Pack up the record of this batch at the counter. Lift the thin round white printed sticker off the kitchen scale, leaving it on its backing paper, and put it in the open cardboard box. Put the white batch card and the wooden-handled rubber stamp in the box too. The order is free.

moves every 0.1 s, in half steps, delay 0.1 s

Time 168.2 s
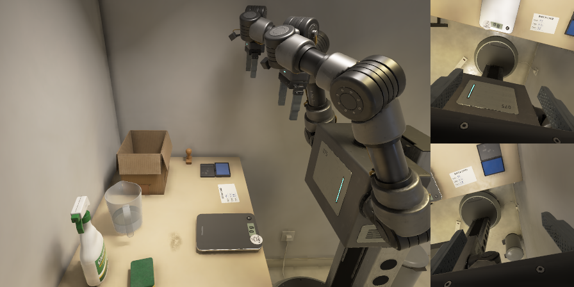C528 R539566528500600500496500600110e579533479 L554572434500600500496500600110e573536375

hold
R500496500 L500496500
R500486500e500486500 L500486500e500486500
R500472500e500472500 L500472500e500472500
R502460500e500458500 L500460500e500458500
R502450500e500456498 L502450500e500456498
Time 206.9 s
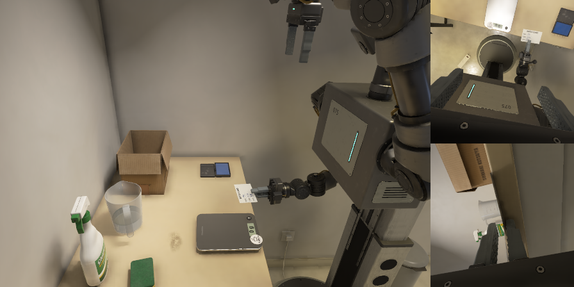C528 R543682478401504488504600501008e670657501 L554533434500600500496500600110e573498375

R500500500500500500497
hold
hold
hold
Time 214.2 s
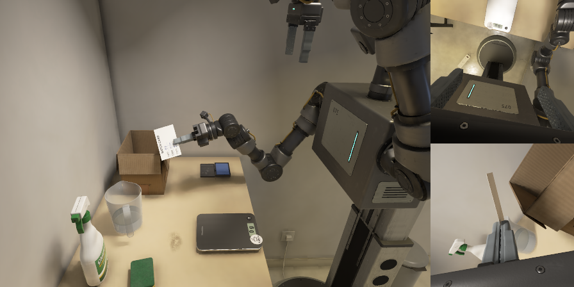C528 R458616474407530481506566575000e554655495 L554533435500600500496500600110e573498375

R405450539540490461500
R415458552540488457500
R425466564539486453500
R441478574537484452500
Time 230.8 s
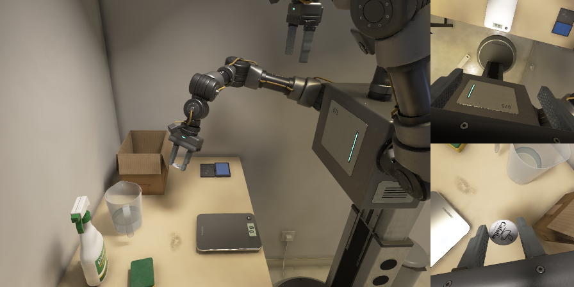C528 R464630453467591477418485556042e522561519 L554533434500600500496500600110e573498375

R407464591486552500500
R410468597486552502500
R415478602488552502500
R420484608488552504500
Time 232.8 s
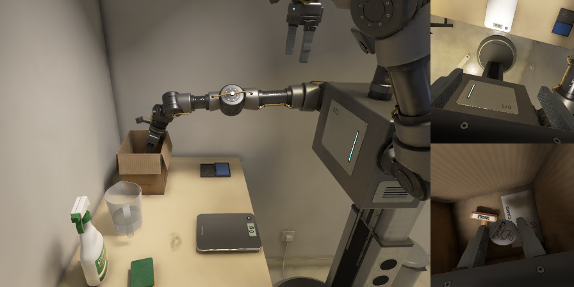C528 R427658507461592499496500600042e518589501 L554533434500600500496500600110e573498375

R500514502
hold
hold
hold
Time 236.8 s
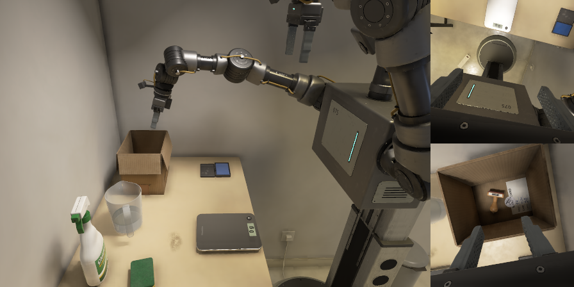C528 R439615503471596498495500600056e522554506 L554533434500600500496500600110e573498375

done
